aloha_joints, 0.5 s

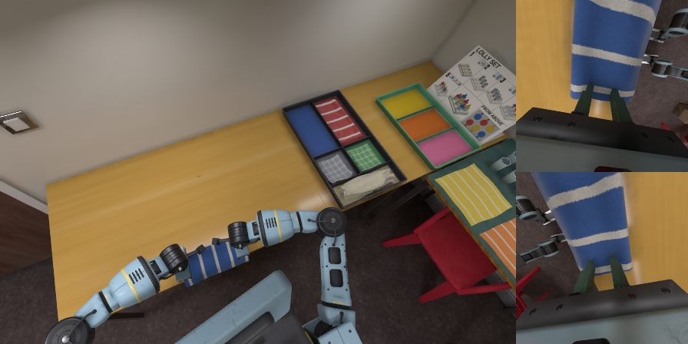R joints 131 32 -101 110 -86 82 -8, 473 -116 838, 0 0 -100, 100 -9 0, 28. L joints 138 28 -109 107 -81 75 -20, 484 104 839, 0 0 -100, -100 9 0, 31. Torso joints 318. Base. Camera 251 -48 1943, 41 -22 -89, -41 -91 4
[2.407, 0.492, -1.901, 1.862, -1.408, 1.316, -0.347, 0.28, 2.288, 0.567, -1.756, 1.920, -1.494, 1.427, -0.144, 0.25, 0.318, 0.000, 0.000, 0.000]

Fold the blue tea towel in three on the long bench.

[2.397, 0.491, -1.906, 1.861, -1.418, 1.309, -0.345, 0.27, 2.282, 0.566, -1.759, 1.918, -1.501, 1.422, -0.144, 0.27, 0.318, 0.000, 0.000, 0.000]
